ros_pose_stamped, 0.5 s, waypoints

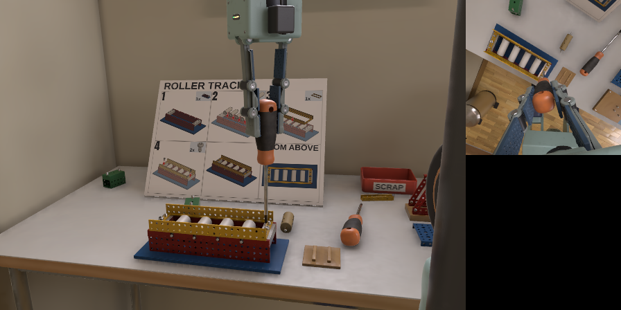R 395 98 233, 0 1 -100, 32 -95 -1, 31. Base. Camera -208 274 347, 95 -19 -26, -21 -98 -3
pose: {position: {x: 0.3945, y: 0.0984, z: 0.2327}, orientation: {x: -0.987, y: -0.164, z: 0.001, w: 0.004}}
gripper: {position: 0.0308}
base: {forward: 0.0000, left: 0.0000, turn_left: 0.000}

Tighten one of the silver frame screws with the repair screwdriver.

pose: {position: {x: 0.3934, y: 0.0989, z: 0.2321}, orientation: {x: -0.742, y: -0.671, z: 0.000, w: 0.005}}
gripper: {position: 0.0216}
base: {forward: 0.0002, left: -0.0003, turn_left: 0.001}
